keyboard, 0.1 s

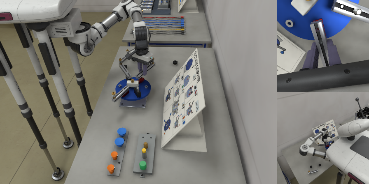R -13 692 1010, 0 100 0, -79 0 61, 19. Base. Camera 820, -3 63 77, 100 5 0

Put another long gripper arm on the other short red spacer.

> f1 x19
